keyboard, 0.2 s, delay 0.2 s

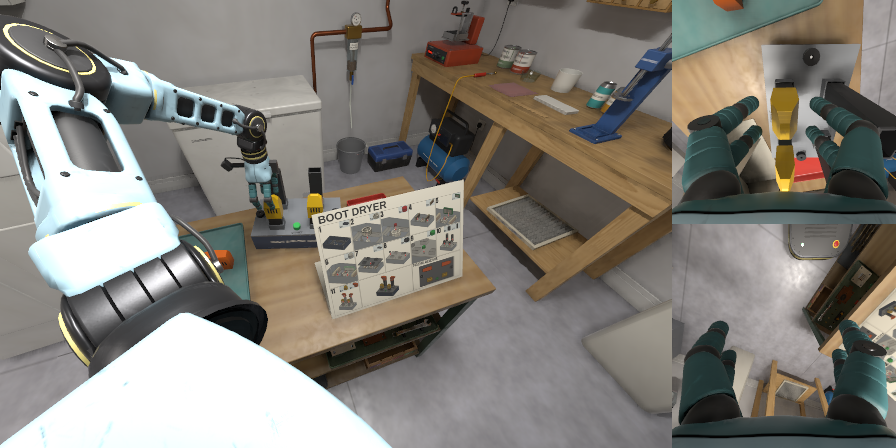R 414 291 -10, 0 100 0, -74 0 67, 112, tips 19 -66 131, 19 66 131, -19 66 131, -19 -66 131. L -198 474 526, 0 100 0, -2 0 100, 52, tips 19 34 131, 19 -34 131, -19 -34 131, -19 34 131. Base. Head 42 48. Camera 674, 0 75 67, 100 0 0

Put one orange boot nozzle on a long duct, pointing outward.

L> a24 r4 s5 e7
